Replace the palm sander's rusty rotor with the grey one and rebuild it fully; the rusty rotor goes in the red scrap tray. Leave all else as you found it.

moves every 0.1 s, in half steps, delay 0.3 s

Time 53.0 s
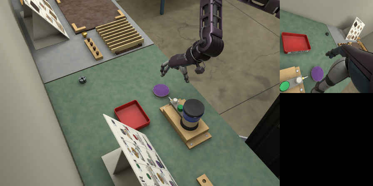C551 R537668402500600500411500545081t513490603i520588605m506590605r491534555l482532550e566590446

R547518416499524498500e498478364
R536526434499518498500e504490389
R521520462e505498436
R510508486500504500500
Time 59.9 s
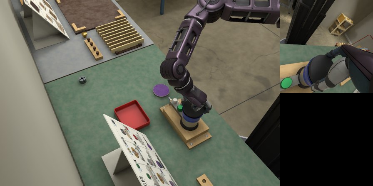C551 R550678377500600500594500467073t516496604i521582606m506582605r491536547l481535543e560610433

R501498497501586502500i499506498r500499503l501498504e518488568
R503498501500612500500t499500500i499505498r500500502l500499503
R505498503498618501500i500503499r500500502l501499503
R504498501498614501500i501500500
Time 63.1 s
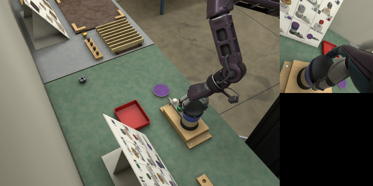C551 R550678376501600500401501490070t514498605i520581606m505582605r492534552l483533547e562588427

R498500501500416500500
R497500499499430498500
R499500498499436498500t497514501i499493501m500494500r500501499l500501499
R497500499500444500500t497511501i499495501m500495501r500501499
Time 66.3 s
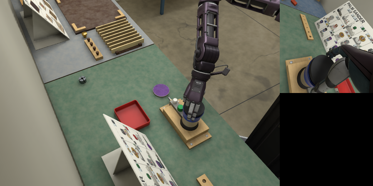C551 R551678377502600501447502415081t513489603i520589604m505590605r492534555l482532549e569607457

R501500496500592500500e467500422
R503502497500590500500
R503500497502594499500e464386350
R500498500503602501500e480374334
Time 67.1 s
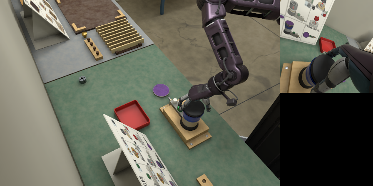C551 R550678376501600498402501521081t513489603i520589604m505590605r492534555l482533550e560597426

Re502494493
hold
hold
Rt500502501i500499501m500499500
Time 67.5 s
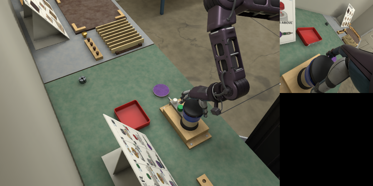C551 R550678376500600500425500566081t513489603i520589604m505590605r492534555l482533550e561590410

R504498499t500508502i500495501m500495500
R502498499500498500500i500494501e504488492
Ri500495501m500495500e506484487
R504498499500496500500t499500500i500499500m499500500
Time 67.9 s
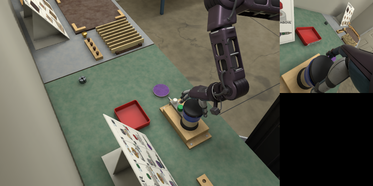C551 R550678376500600500425500566081t513490603i520589605m505589605r492534555l482533550e561589410

Rt500505501i500498500m500498500r500500499e504490492
R503500501500490500500t500513502i500495501m500495500r500500498l500500498
R502500499500456500500t500520502i500491502m500491501r500500497
R500500500501416502500m500493500l501500498
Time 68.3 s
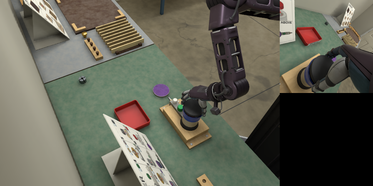C551 R550678376500600500424500565075t513495605i520583606m505584605r492534555l482533550e562587408

R503500501500390500500t499519501i500491501m500492500r500500498l501501498e496504587
R503500501500382500500r500500498e498522618
R501500502500382500500r500500498l500500498e505536639
R500500500500382500500r500500498l500500498e517538637
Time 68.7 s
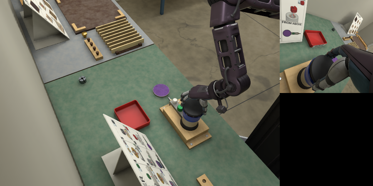C551 R550678376500600500406500535071t513498605i520581606m505583606r492534553l482533548e562585416

R502500499500380500500
R500500500498384501500r500500498l500500498
R499502498498402501500
R497502499498422501500
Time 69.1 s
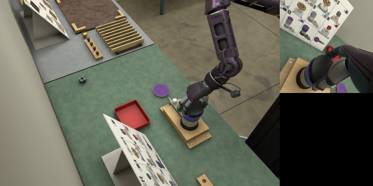C551 R550678376501600500405501468071t514498605i520581606m505582605r492534551l482534546e563590435

R497502499500434500500t498518501r500501499l500501499
R497502499500438500500
R497502499500444500500
R495502497500450500500e499510503
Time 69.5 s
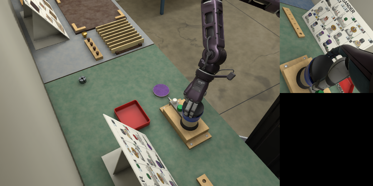C551 R551678377501600500445501417071t514498605i520581606m505582605r492534549l482534544e567593449

R497502497500452500500r500501499
R499502496500452500500e502548518
R499502496500442500500e502566518
R499502496499420498500
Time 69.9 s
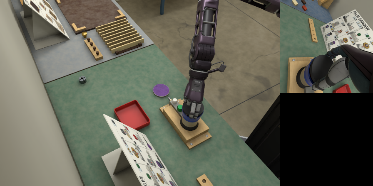C551 R550678377500600501479501402071t514498605i520581606m505583605r492535548l482535543e568594451

R499502496499400498500t496518500m501492500r499501499l500501500
R499502496499386498500
R500502494499382498500
R500502494499380498500e468514407
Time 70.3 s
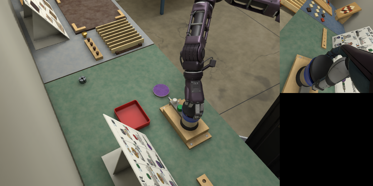C551 R550677377499600501518501402071t514498605i521581606m505583605r492535547l482535543e567604453

R500502494499394498500t498511501i499494501m500495500e472500406
R501500496502434499500t499503500i500499500m500499500
R501500496503486501500t500499500i500502500m500502500
R501500497501548502500t499497500i500503500m500504500
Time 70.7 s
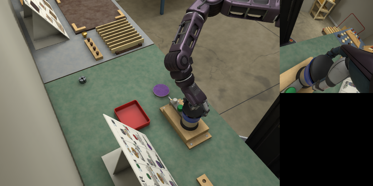C551 R550677377500600500581500441071t514499605i521581606m506583605r491536547l481535543e562610440

R502500499500592500500t499494499i500504500m500506500r500500501e519492574
R504498501500614500500t499493499i499505499m499505500r500499503l500499503
R504498501500616500500i499504499l501498505
R504498499498612501500t499498499i499502499r500498505l500499503
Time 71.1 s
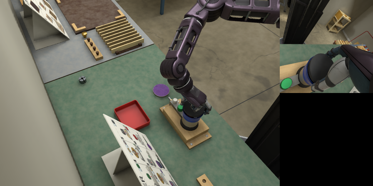C551 R550678376500600500589500455076t514496605i521584606m506585605r491536547l481535543e561610435

R501498497498606501500r500500503l501498503e526458548
R503496497498588501500r500500503l501499503
R503496497498572501500e508448506
R506498498499560498500r500500502e507476508
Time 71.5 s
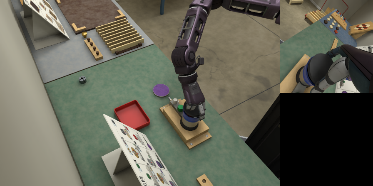C551 R550678377500600501527501404081t513489603i520587605m505590605r491534551l482534547e567605452

R506500498499558498500e509518520
R504502499500568500500e513556534
R499500498501584502500r500499501
R497498499499598503500
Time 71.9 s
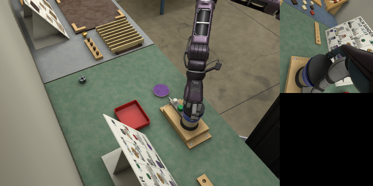C551 R550678376501600500480500402081t513489603i520586605m505590605r491535554l482533550e569600454

R499496496499608503500
R499496496499610503500i500504499
R501498496499602503500i500503499
R501500496501590502500e465494423
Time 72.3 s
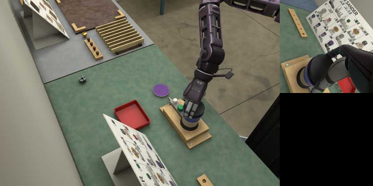C551 R550678377501600501432501427081t513489603i520586605m505590605r491534555l482533550e569609455

R504502494502586499500
R501500497502592499500e465384352
R498498501503602501500t500507502i500493501m500495500e482374338
R495494504505610503500e500400349
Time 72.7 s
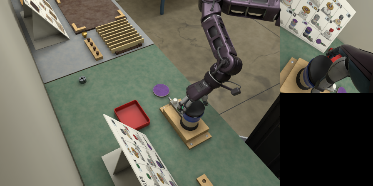C551 R550678376500600499401500483081t513489603i520589604m505590605r491534555l482533550e562609441

R499496504504606501500t500505501i500494500m500495500e510440379
R501496502503572501500t500499500i501500500m500499500e511462423
R501498502500522500500t500505502i500497501m500497501
R501498502502460499500t501513503i499493502m500494501r500500498l500500498e505478509
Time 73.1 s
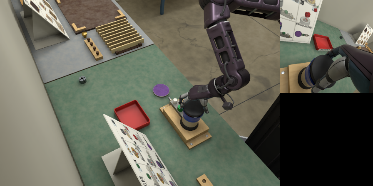C551 R550678376500600499408501539079t513493604i520583605m505586605r491534555l482533550e560593419

R501498502502414499500t501518503i499491502m500492501
R503498501502388499500t499516502m500493500r500500497l501500498e501488575
R503498501500382500500t498516502i500491501m500492500l501500498e502512611
R503500501500380500500r500500498e507528634
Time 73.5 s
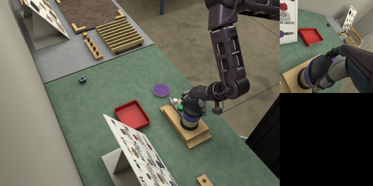C551 R550678376500600499418500558073t513496605i520581606m505583606r491534555l482533549e561588411

R503500501500380500500t497515501r500500498l500500498e518536641
R502500499500380500500t497517502r500500498l500500498
R500500500500384500500
R500500500500402500500t498516502r500501498l500501498
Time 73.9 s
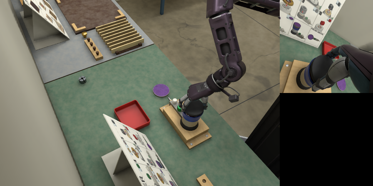C551 R550678376501600500401501487071t514497605i520580606m505581606r491534552l483533547e562588428

R500502500500420500500
R500502500500432500500
R497502499500438500500
R497502499497444499500t497516502r500501499l500501499
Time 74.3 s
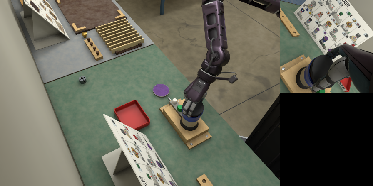C551 R550677377501600501435501424071t513497605i520580606m505582606r492534550l482533545e566593448

R495502497500448500500e499512503
R497502497500450500500
R497502497500450500500e502548518
R499502496500438500500r500501499e498572513
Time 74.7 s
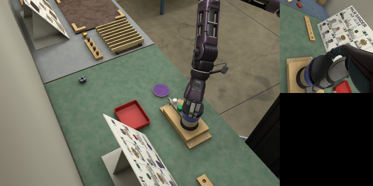C551 R551677377500600500472501404071t513497605i520580606m505582606r492535548l482534544e568594451

R497502497500416500500
R497502499499396498500
R499502496499386498500
R498502494499380498500
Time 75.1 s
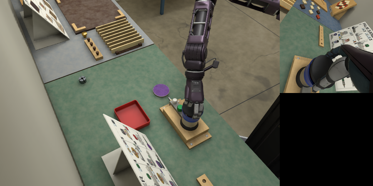C551 R550677377500600501506501400072t513496605i520580606m505581606r492535547l482535543e568602453

R498502494499378498500e466512402
R500502494499400498500e473498410
R500500494500442500500
hold
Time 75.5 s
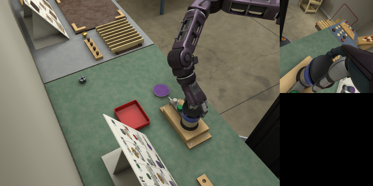C551 R550677377500600500570500428071t513497605i521580606m505582606r492536547l482535543e563610444

R501502496
hold
hold
Rt497512502i499494501m501494500
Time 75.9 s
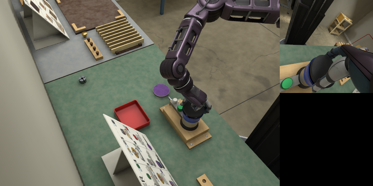C551 R550677377500600500594500466071t513497605i521580606m505582606r492536547l482535543e560609433

Rt499504501i500498500m500498500
Rt500499500i500501500m500501500
R501500496500508500500t500497499i500503500m499503500
R501500496500544500500m500505500
R501500497501586502500i499502500m500504500e518492570
R503498501501612502500
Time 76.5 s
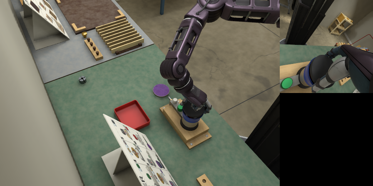C551 R550677377500600500594500466074t514495605i521581606m506582606r492536547l482535543e560610432

R503498501498618501500
R502498499498614501500
R502498499498608501500t500499500i500502500m500502500r500499502l500500501e527456550
R501498497498592501500
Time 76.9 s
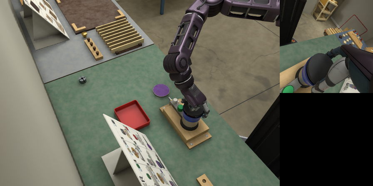C551 R550678377500600501563501422080t513493604i521585606m505587606r492536547l482535543e564608447

R503496497498574501500e509448508
R503498497500562500500r500500501l500500501e506474506
R506498498500556500500t500499500r500500502e509504514
R506502498500564500500i500503499l500500501e513542534
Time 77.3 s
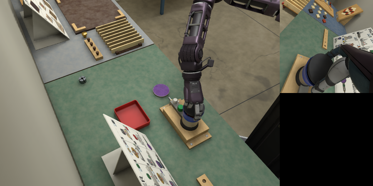C551 R550678377500600501507501400081t513492604i520586605m505588606r492535548l482535544e567602453

R503500497500578500500l500500501
R497498499499596503500t500499500r500500502l501498503
R497498497499608503500i500502499m500501499
R499498496499612503500i500502499l500500502
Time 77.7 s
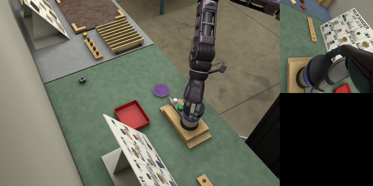C551 R551678376501600501468501405081t513491604i520586606m505589606r492535550l481535545e569601455

R499498496499606503500r500500502l500500502
R501498497501598502500t500499500e465502425
R504502494500592500500
R503500497502596499500r500500501l500500501e464388350
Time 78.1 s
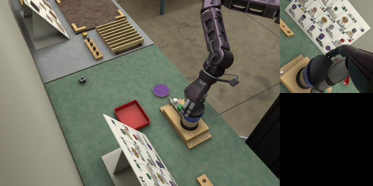C551 R550677377501600500412501453081t513490604i520586605m505589605r492535552l482533548e566611450

R498498501504602501500t500506501i500497500m500494500r500499502e482374332
R496494506505612503500i500501499e499396347
R499496504504606501500t499506500m500494500e510440379
R501496504503572501500t499503501i499503499m500499500e512464419
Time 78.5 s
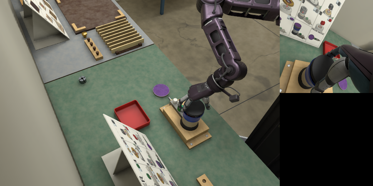C551 R551678376501600498400502505081t513490603i520586605m505590605r492535554l482533549e560603434

R503496501503522501500t500509502i499499501m500497501r500500498l501500499
R503498501502458499500t500510502i499498501m500497501l501500498e505480509
R501498502502412499500t501512501i500496500m500495500r500500497
R501500502500388500500t499511501i500495501m500494500l500500498e500490580
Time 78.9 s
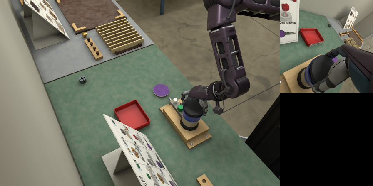C551 R550678376500600499424500565075t512496605i520584606m505583605r492534556l482533550e561588409

R503500501500382500500t499513501m500494500r500500498l500500498e501514613
R502500499500380500500t498515501r500500498e506530637
R503500501500380500500t498517501i500496501m501494500r500500498l500500498e518538641
R503502501500378500500t498518501i500495501r500500498e528536632
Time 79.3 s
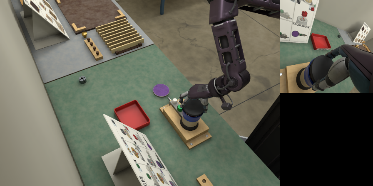C551 R550677376500600500403500526072t514498605i520582606m505582605r492534553l482533547e562586416

R502502499500384500500
R500502500500400500500t498518501m500493500r500501498l500501498
R500502500500420500500
R498502501500432500500
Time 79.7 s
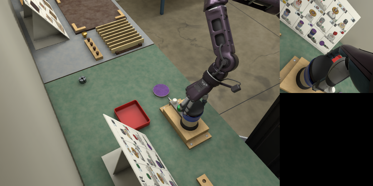C551 R550677376501600500413501450071t513498605i520582607m505582605r492534550l482533545e564591441

R497502499500438500500i499494501r499501499l500501499
R497502499500444500500
R497502499500448500500e499512503
R497502497500450500500
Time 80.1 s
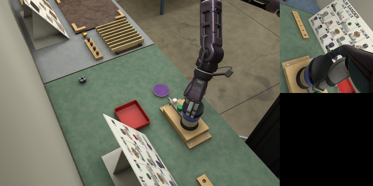C551 R551677377500600500459501409071t513498605i520582607m505582605r492535548l482534543e568594451

R499504496500450500500e502550518
R499504498500438500500e498574513
R497504499500416500500
R497504499500396500500
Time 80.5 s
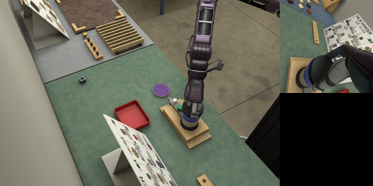C551 R550677377500600500492500400071t513498605i520582607m505581605r491535548l482535543e568598452

R499504496500384500500
R499504496500380500500t497518501r500501499
R499504496500378500500e467510403
R498502494500400500500t498510501i500497501m500496500
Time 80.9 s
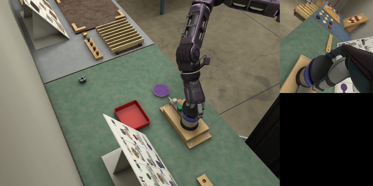C551 R550677377500600500537500407071t514498605i520582607m505581605r491535548l482535543e566607451

R498502494502442499500t500501500i500499500m500499500r500499501e487490445
R499502496503498501500t500498500i500502499m500502500
R499502498501556502500t499497499m500504500
R499502498501596502500t498497499m500505500e521492579
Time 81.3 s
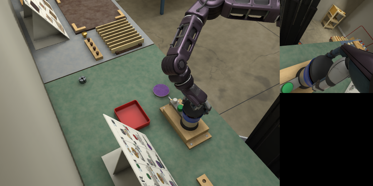C551 R550677377500600499590499457071t514498605i520582607m505581605r491536547l482535543e561610435

R500500500500616500500t499498500
R502500499500616500500
R499500498501612502500i499502499
R499500498499602503500e521456539
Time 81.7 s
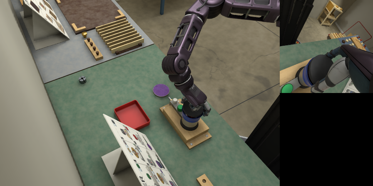C551 R550677376500600500578500438078t514493604i521582606m506585605r491535548l482535543e562609440

R499498498499588503500i498503499
R502498499498570501500e508452506
R503500497499560498500e507486508
R506500498499560498500e512526524
